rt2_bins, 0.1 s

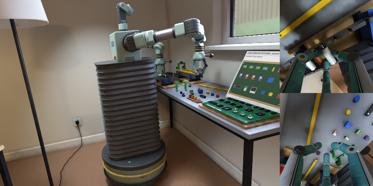R 500 -244 859, 1 0 -100, -100 1 -1, 30, tips 0 -23 147, 20 12 147, -20 12 147. L 352 143 814, -2 0 -100, 0 -100 0, 24, tips 0 22 146, 16 -9 145, -16 -9 145. Base. Camera -276 -1470 1093, 24 94 -24, 96 -27 -10

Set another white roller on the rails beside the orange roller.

0 128 128 128 128 128 128 201 128 128 128 128 128 128 128 128 128 128 128 128 128 128 128 240 128 128 128 128 128 128 128 128 128 128 128 128
